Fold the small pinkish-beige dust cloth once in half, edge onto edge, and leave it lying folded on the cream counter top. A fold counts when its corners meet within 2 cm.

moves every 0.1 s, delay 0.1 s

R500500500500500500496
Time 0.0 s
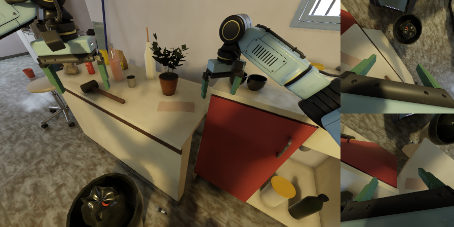C540 R545571363500600500402500480110e592546314 L439550337500600500402500480110e395522282

R496499499
R489498498500500500490e497494502
R483498499501500500500e495488504
R480498500502501500493e494487504
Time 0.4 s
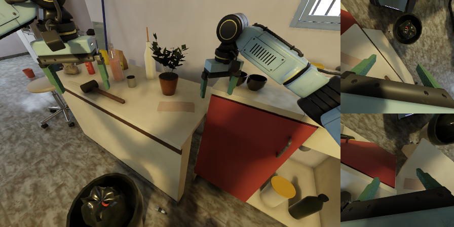C540 R542571362500600500402500480100e592545314 L439550337500600500402500480110e395522282

R478499502502502500500e492488504
R477499504503502501492e490488505
R477501506504502501500e489490505
R477503508505503500492e489491504
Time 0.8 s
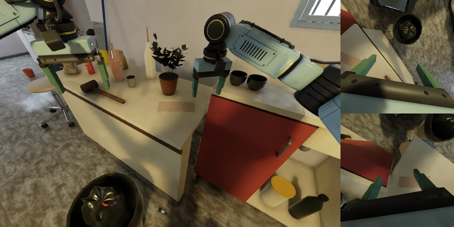C540 R531571364499600505401500483085e587539317 L439550337500600500402500480110e395522282

R478507511506504500500e488495504
R478508515508504501491e486498505
R480510517508504501500
R481511519509505501491
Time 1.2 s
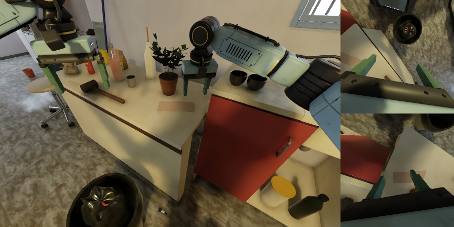C540 R523573369500599514401501488068e582537318 L439550337500600500402500480110e395521283

R482514521509505501500
R484516522509505501492
R486517523509505501500
R488517523508505500500
